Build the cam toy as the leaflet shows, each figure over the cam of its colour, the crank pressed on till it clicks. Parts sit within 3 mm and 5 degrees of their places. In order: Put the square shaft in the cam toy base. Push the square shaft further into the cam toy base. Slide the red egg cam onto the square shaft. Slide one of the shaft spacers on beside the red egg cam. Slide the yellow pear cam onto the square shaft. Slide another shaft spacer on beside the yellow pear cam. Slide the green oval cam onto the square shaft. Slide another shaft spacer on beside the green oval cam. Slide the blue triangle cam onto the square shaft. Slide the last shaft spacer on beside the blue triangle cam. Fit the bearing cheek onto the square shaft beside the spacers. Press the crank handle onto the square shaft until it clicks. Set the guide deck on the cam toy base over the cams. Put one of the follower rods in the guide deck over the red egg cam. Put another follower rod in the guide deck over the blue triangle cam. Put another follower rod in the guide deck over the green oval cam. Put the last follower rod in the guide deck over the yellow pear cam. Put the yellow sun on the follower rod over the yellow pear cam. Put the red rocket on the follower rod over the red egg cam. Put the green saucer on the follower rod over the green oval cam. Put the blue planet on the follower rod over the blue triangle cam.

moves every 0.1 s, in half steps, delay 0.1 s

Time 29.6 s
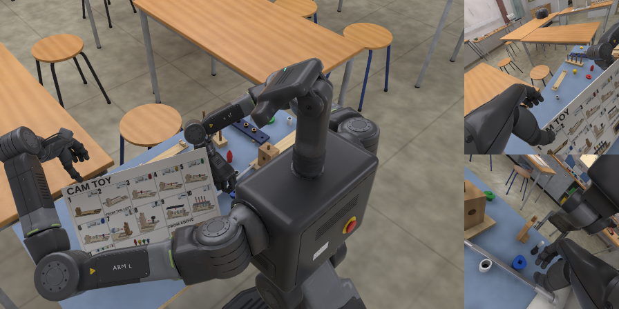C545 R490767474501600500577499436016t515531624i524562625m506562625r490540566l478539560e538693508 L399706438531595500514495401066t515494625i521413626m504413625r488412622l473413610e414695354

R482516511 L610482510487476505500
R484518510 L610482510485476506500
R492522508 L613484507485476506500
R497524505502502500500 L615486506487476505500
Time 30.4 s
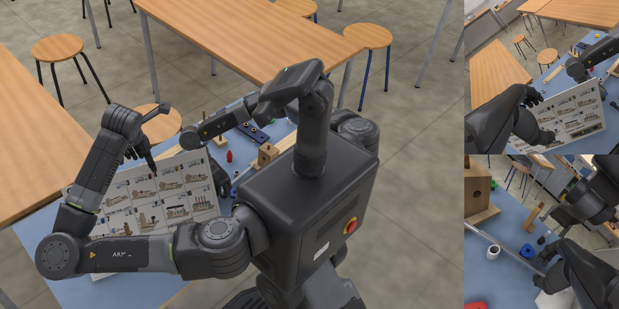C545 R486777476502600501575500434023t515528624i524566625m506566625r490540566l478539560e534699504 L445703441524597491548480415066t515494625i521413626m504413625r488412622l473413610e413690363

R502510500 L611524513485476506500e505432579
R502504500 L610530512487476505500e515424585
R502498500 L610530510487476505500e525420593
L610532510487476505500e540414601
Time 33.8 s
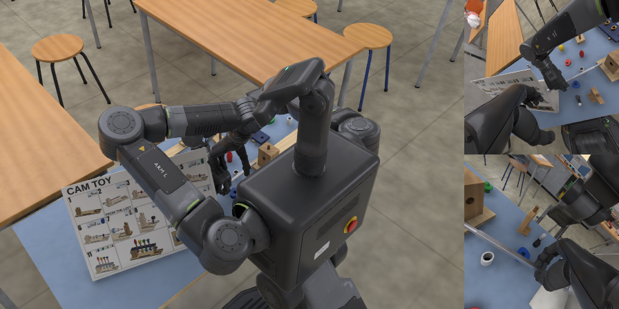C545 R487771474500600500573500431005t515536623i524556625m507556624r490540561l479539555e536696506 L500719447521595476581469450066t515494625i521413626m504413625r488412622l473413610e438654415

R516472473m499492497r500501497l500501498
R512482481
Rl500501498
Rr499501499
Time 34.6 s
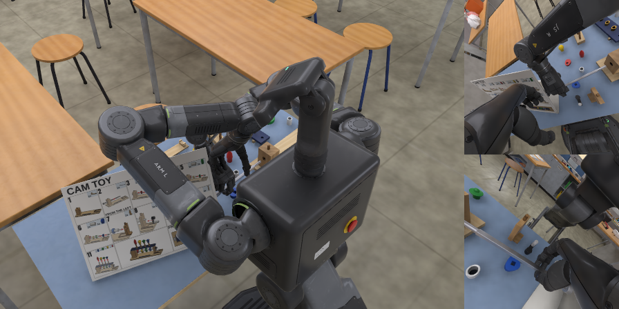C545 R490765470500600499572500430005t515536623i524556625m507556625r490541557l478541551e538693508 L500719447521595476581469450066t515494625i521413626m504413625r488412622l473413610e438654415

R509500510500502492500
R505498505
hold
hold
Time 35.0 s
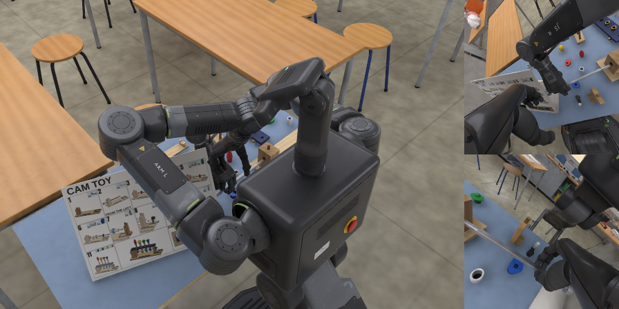C545 R492766472504600499571496429005t515536623i524556625m507556625r490542556l478542551e539694508 L500719447521595476581469450066t515494625i521413626m504413625r488412622l473413610e438654415

hold
hold
hold
R500498498
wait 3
R502498501498500499500
R505498503497498497500
R508496506
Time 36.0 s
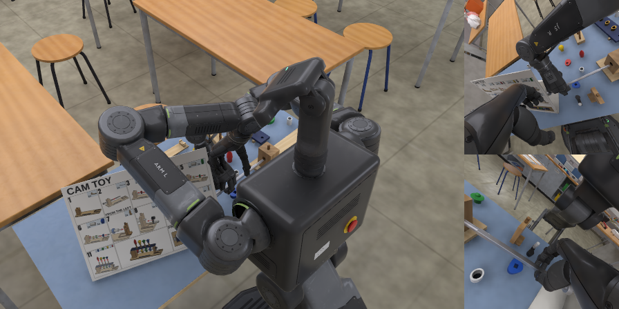C545 R492766472504600498571496430005t515536623i524556625m507556625r490542556l478542551e538694507 L500719447521595476581469450066t515494625i521413626m504413625r488412622l473413610e438654415

R511496510
R513496511
R513498509
R507498504
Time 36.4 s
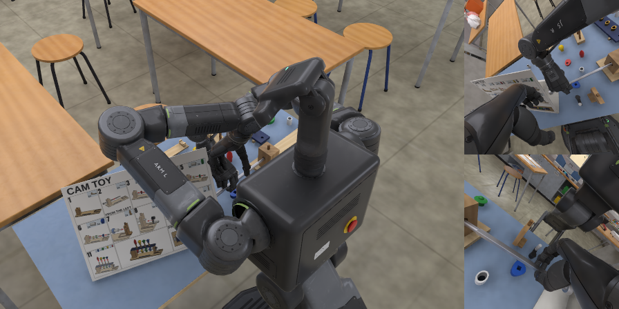C545 R493766474506600498571494430005t515536623i524556625m507556625r490542556l478542551e540694508 L500719447521595476581469450066t515494625i521413626m504413625r488412622l473413610e438654415

hold
hold
R510496508500500498500
R521498517
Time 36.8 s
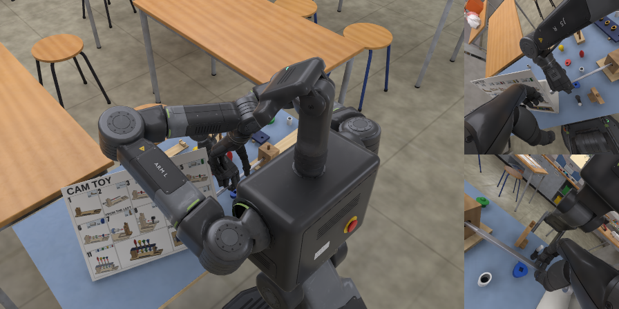C545 R494766475506600498571494430005t515536623i524556625m507556625r490542556l478542551e541693509 L500719447521595476581469450066t515494625i521413626m504413625r488412622l473413610e438654415

R527498524
R525496525498500499500
R522496523
R521496519
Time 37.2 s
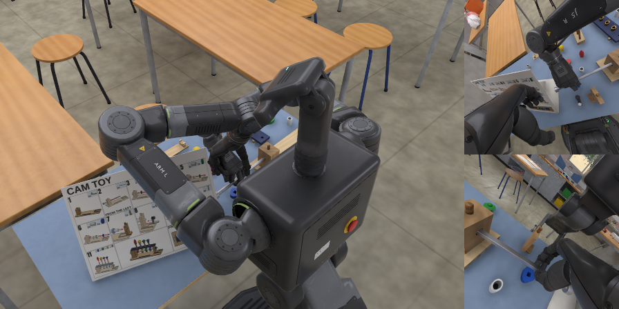C545 R500766480507600496571493430005t515536623i524556625m507556625r490542556l478542551e545693511 L500719447521595476581469450066t515494625i521413626m504413625r488412622l473413610e438654415

R514498513
hold
R501498498
hold
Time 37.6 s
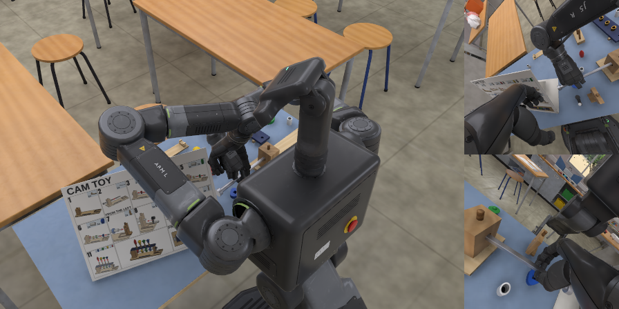C545 R502766482507600496571492430005t515536623i524556625m507556625r490542556l478542551e548693512 L500719447521595476581469450066t515494625i521413626m504413625r488412622l473413610e438654415

hold
Rt503518494r500501500
R502496501
R517496516
R533496531e530488513
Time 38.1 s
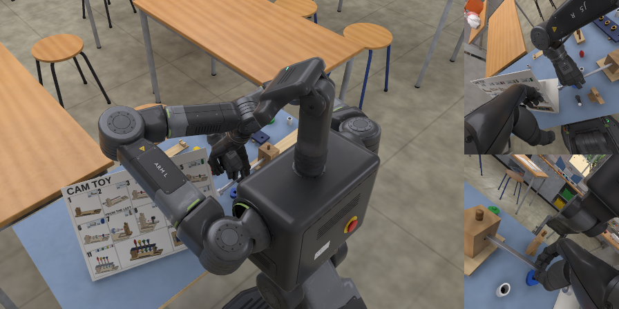C545 R502766482507600496571492430005t516536624i524556625m507556625r490543556l478542551e549693512 L500719447521595476581469450066t515494625i521413626m504413625r488412622l473413610e438654415

R543498539t502516494i498492497m499492496
R543498541498500500500t502515494m499493496
R543496541t502514495i499493498m499493497
R543496539m499494497
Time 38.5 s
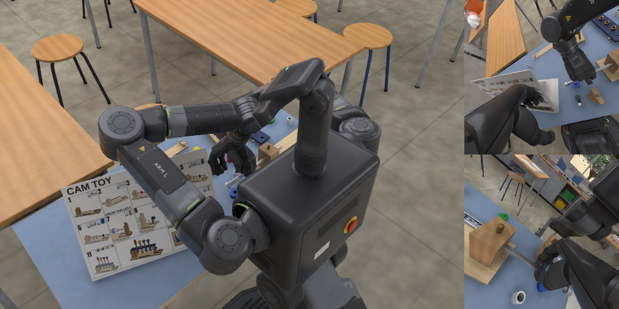C545 R510766490507600496571492430005t516536624i523556625m506556624r490543556l478542550e556691515 L500719447521595476581469450066t515494625i521413626m504413625r488412622l473413610e438654415

R541496539t502517494i499492497m500493497
R538496538t502516494
R524496523t502515494
Ri498493498
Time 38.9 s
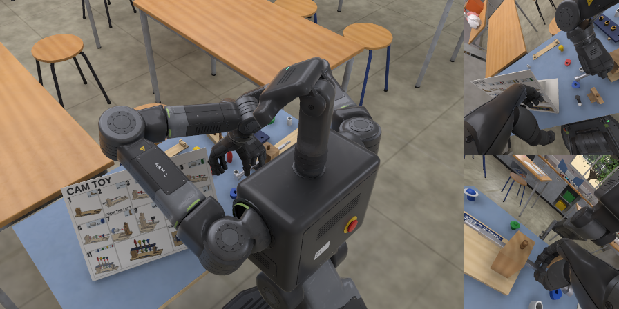C545 R518765499506600495571492430005t516536624i524556625m506556625r490543556l478542550e565690517 L501719447521595476581469450066t515494625i521413626m504413625r488412622l473413610e438654415

R500496498
hold
R500498498
Rt500507498i499496499m499496499
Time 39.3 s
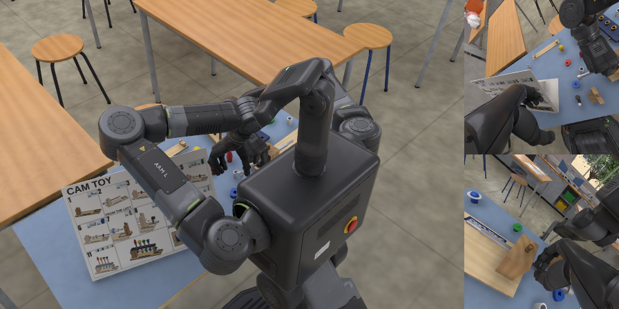C545 R519765500507600495571492430005t516536623i523557626m507556625r490543556l478542550e566689517 L500719447521595476581469450066t515494625i521413626m504413625r488412622l473413610e438654415

Rt500500501i501500500m500499500
R501498498t500499500i500501500m500501500
Rt500499500i500502500m500502500
Rt500499499i500502500m500503500
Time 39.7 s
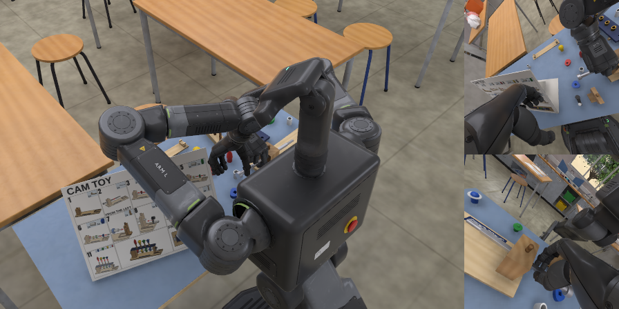C545 R519765500507600495571492430008t516534624i524558626m506557625r490543556l478542550e566689517 L501719447521595476581469450066t515494625i521413626m504413625r488412622l473413610e438654415

Rt500498500i500503500m500503500
Rt500492500i500510500m500509500r500500503l500498503
Rt499491500m500510500r500499504l500499503
Rr500496505l501498505
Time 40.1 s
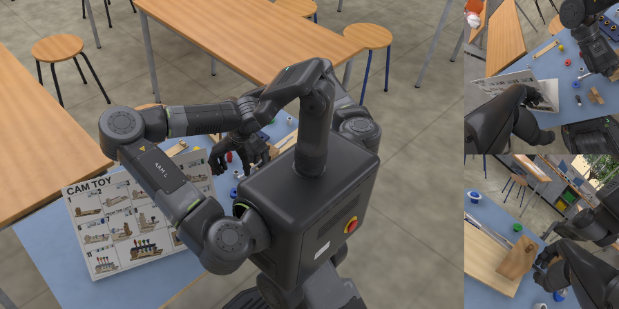C545 R519765500507600495571492430016t516531624i524562626m506562625r490543557l478542551e566689517 L500719447521595476581469450066t515494625i521413626m504413625r488412622l473413610e438654415

Rr500498505l501499503
Rr500500504l501498503
Rr500501503l501499503
Rr500500502
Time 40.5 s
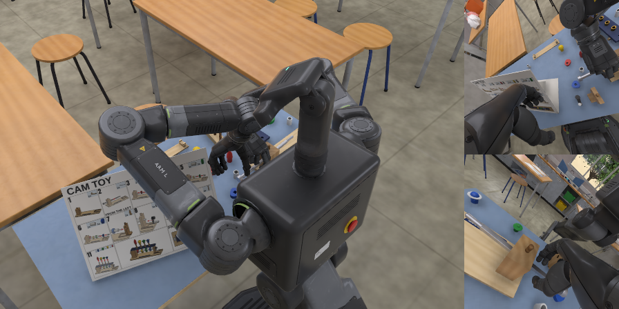C545 R519765500507600495571492430029t515525624i524569626m506569625r490540563l479539556e566689517 L500719447521595476581469450066t515494625i521413626m504413625r488412622l473413610e438654415

Rr500500502l500500502
R500488498
R501472498r500500501
R503454497l500500501
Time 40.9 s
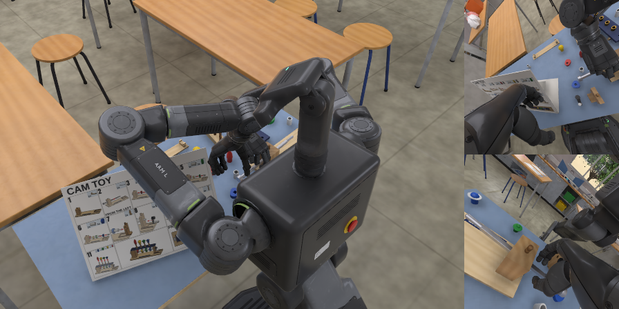C545 R519764500507600495571492430030t515524624i524569626m506569625r490541566l479539559e566689517 L500719447521595476581469450066t515494625i521413626m504413625r488412622l473413610e438654415

R504440499
R513432511
R527432526
R543434541
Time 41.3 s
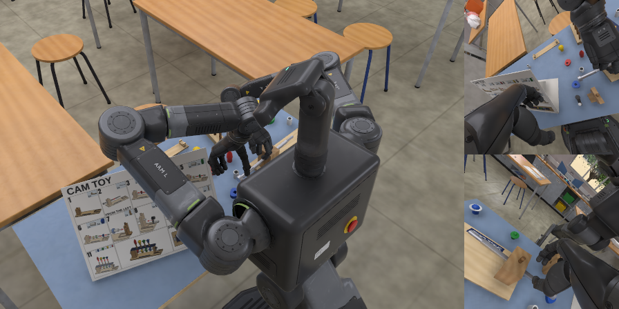C545 R522752502506600496571492430030t515524624i524569626m506569625r490540566l479539560e570684518 L500719447521595476581469450066t515494625i521413626m504413625r488412622l473413610e438654415

R549436547e548454500
R541450539e532450498
R521474517
R505492503
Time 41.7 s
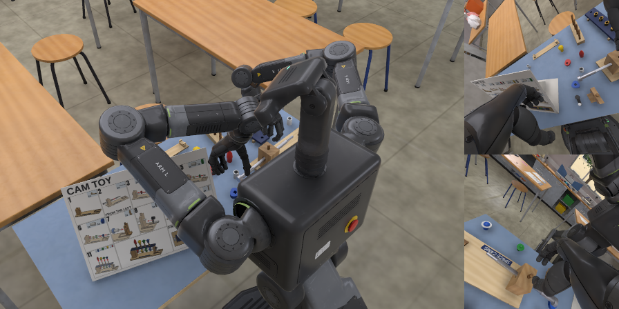C545 R530741510506600495571492430030t515524624i524569626m506569625r490540566l479539560e579675518 L501719447521595476581470450066t515494625i521413626m504413625r488412622l473413610e438654415

hold
hold
hold
R501498496500500500500
hold
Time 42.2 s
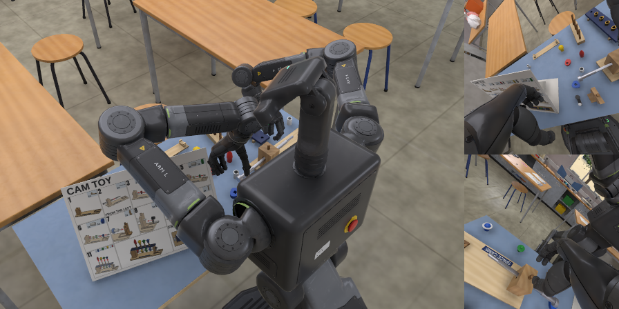C545 R530741511507600495571492430030t515524624i524569626m506569625r490540566l479539560e580674518 L500719447521595476581469450066t515494625i521413626m504413625r488412622l473413610e438654415

R500498494
hold
hold
hold
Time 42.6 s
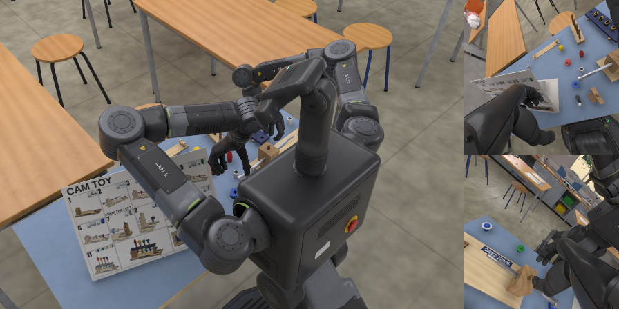C545 R531741510507600495571492430030t515524624i524569626m506569625r490540566l479539560e580674518 L500719447521595476581469450066t515494625i521413626m504413625r488412622l473413610e438654415

Rt500499501i500502500m500499500
Rt500491502i499511501m499492496
Rt500479502i497524501m499478478
Rt500470500i496531499m499478463
Rt500473497i495524497m499487461
Rm501496473
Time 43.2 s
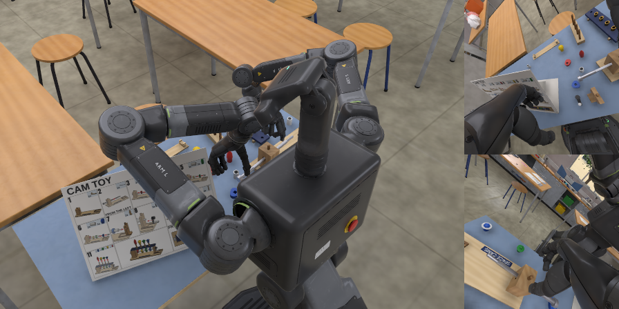C545 R531741510507600495571492430051t515504626i522593627m505548603r490540566l479539560e580674518 L500719447521595476581469450066t515494625i521413626m504413625r488412622l473413610e438654415

Ri495504498m501498490
Rm501499494
hold
hold
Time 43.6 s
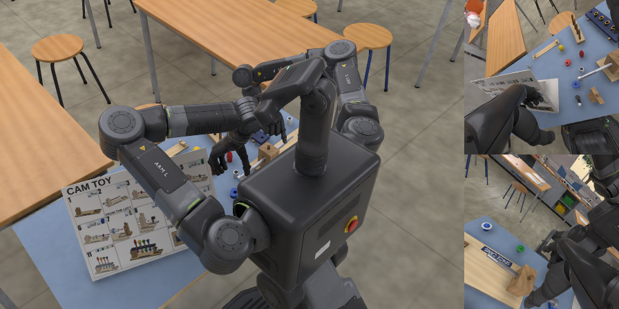C545 R531741510507600495571492430070t515488623i516603625m506544577r490540566l479539560e580674518 L500719447521595476581469450066t515494625i521413626m504413625r488412622l473413610e438654415

hold
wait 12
R510502508499514496500t500507502i500498501 L510512514515504502500t500499500i500501500m500502500r500502500l499499499
R519506518498530492500t500510502i500495501 L520526530528508505500t500494500i500506500m500508500r500508500l499504499
R527510524496538493500t500509501 L527534541534510506500t500490500i500511500m500511500r500511500l500508499
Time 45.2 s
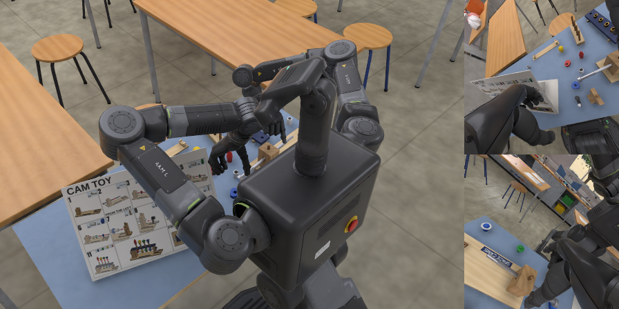C545 R531741511507600495569491428069t515489623i515602625m507544574r490540566l479539560e580674518 L501720448520596480581472448065t515493625i521413626m504413625r488413622l473413610e439654416

R527510524496538493500i500495500 L529532542536510505500t500490500i500510500m500505500r500505500l500507499
R525508525498536492500t500503500i500496500 L529534540537508507500t500497500i500505500m500505500r500505500l500502499
R522508523498536492500t500504500i500496500 L527534541537508507500t500497500i500502500l500501500e528534536
R524510523498536492500t500504500i500496500 L525536541537510507500t500497499i500503499m500502499e521562534
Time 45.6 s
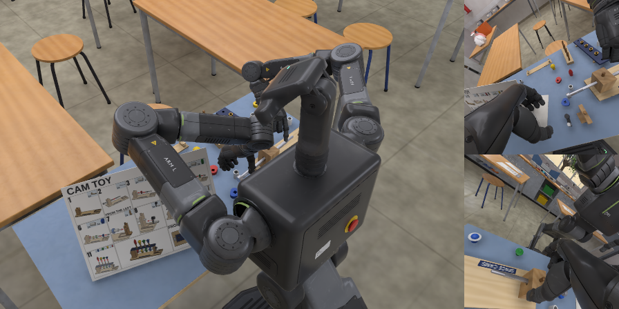C545 R537743516511599489546486413056t515499624i515595626m507544574r490540566l479539560e585677518 L507728459515599502578490438046t515484625i521424626m504422625r488422622l473421609e445656422

R524510523498536492500t500504500i500496500 L520536540536510505500t501486498i500508499m500503499e514580530
R524506523498536492500t500504500i500496500 L518534539536510505500t500499500i500499500m499500500e512588524
R524508523498538490500t500504500i500496500 L515538535537508507500i500497500m500500501e509592518
R526510522498538490500t500504500i500496500 L510542532537508507500e509586512
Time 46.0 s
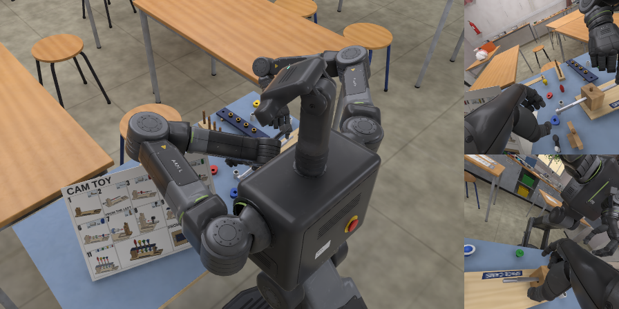C545 R542746522513598484521482404048t515504625i515590626m507544574r490540566l479539560e590679517 L511735469512596527573510432033t516476624i521429625m504426625r488424622l473422609e448671428

R524508523498536492500t500504500i500496500 L503544528539508507500i500499500e505578503
R526510520498536492500t500504500i500496500 L496548524539510507500e499574494
R524508523498536492500i500496500 L486550520537510507500e495572487
R524510523498536492500t500503500i500496500 L477554514537510507500e485578475
